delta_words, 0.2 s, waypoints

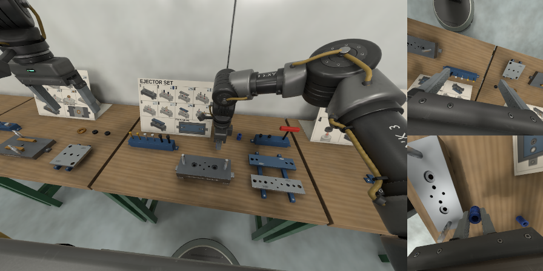R 69 470 399, 0 100 0, 14 0 99, 24. L -361 216 321, 0 100 0, -100 0 9, 110. Base. Camera 577, 0 72 70, 100 0 0

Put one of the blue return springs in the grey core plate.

R left 42 up 7 near 11 ccw 1 close 2 L right 0 B500500500
